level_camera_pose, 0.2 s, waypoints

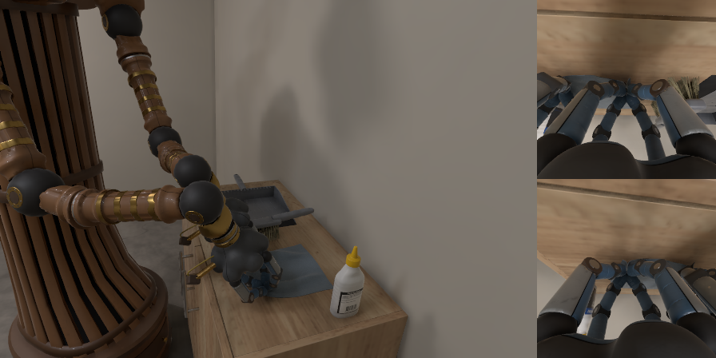R 16 526 600, 45 86 22, 23 -36 90, 4, tips 0 -13 174, 13 1 174, 0 11 174, -10 -1 173. L -25 522 715, 46 87 18, -83 35 42, 6, tips 0 14 177, 13 -1 176, 0 -12 176, -11 1 175. Camera 552, 2 39 92, 100 -5 0
R504631400545586522523464590004t500500500i500500500m500500500r500500500 L494631429546587518417535542006t500500500i500500500m500500500r500500500

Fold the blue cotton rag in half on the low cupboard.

R499630398545587522524465591000t500506497i489499494m500491494r509501495 L488630427546587518417535543000t500492496i489501493m500510494r509499494
